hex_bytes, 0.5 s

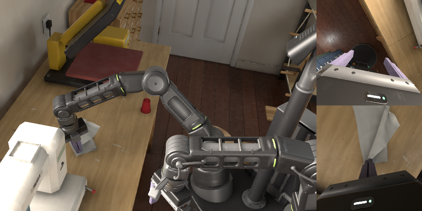R -200 1101 1028, 15 97 17, 82 -22 52, 2. L 126 904 615, 0 100 0, -60 0 80, 110. Camera 1126, 7 63 77, 99 -11 0

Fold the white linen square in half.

7BB7EA7FF7F17FB7FFFF68007FF800800800800000
